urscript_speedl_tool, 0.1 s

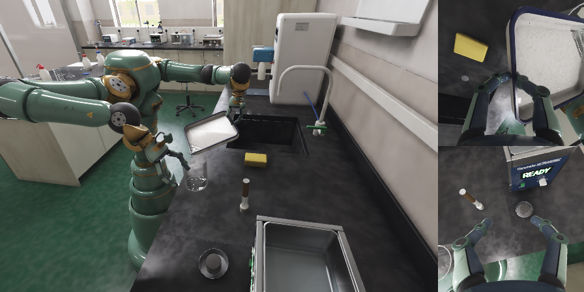R -92 318 367, 65 72 -23, -34 0 -94, 47, tips 0 -29 96, 0 29 97. L 48 351 689, -12 99 -9, -97 -13 -22, 0, tips 0 5 96, 0 -4 96. Camera 1378, -1 55 84, 100 1 0

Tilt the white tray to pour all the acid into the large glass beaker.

speedl(in_tool([0.000, 0.000, 0.000, 0.00, 0.00, 0.00]), a=5) # right
rq_move(109) # right
set_thumb([0.000, 0.000, 0.000]) # right
set_index([0.000, 0.000, 0.000]) # right
speedl(in_tool([0.000, 0.000, 0.000, 0.00, 0.00, 0.00]), a=5) # left
rq_move(255) # left
set_thumb([0.000, 0.000, 0.000]) # left
set_index([0.000, 0.000, 0.000]) # left
